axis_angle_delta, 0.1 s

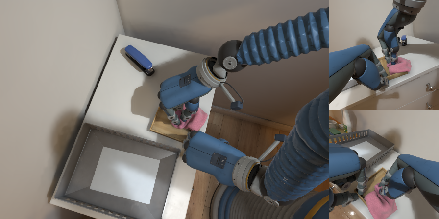R 642 262 35, -21 5 -98, 47 88 -6, 0, tips 26 60 198, 37 82 201, 11 72 101, -19 69 90. L 538 252 31, 32 -4 -95, -72 -66 -21, 0, tips 27 -61 197, 30 -88 200, 11 -72 102, -19 -69 90. Camera 469 417 817, 27 -15 -95, -49 -87 0

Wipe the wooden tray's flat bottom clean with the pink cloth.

right position: 0.4 0.1 0.1; rotation: -0.10 0.11 -0.99 10.6; thumb: 0.2 2.6 -0.9; index: -0.2 -2.4 -1.0; middle: 0.0 0.0 0.0; ring: 0.0 0.0 0.0
left position: 0.1 0.0 0.0; rotation: 0.36 -0.75 -0.56 0.1; thumb: 0.1 -0.8 -0.2; index: 0.1 0.8 -0.2; middle: 0.0 0.0 0.0; ring: 0.0 0.0 0.0
